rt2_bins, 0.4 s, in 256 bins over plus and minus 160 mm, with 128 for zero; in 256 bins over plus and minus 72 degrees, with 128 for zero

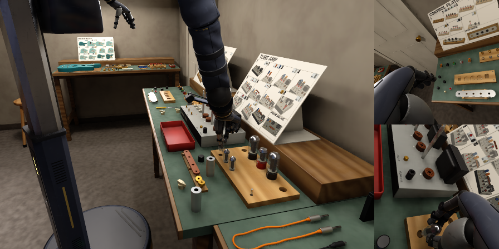R 319 -500 78, 0 0 -100, 94 34 0, 13, tips 15 31 125, 24 58 126, 6 60 125, -10 42 57, -22 41 51. L 459 330 454, 0 0 -100, -100 0 0, 96, tips 15 12 123, 21 -106 124, 4 -106 125, -13 -107 122, -28 -104 102. Base. Camera -291 -955 450, 64 66 -38, 72 -69 0

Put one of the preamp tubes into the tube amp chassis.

0 128 128 154 128 128 128 255 128 128 128 128 128 128 128 128 128 128 128 128 128 128 128 128 128 128 128 128 128 0 128 128 128 128 128 128 128 128 128 128 128 128 128 128 128 128 128 128
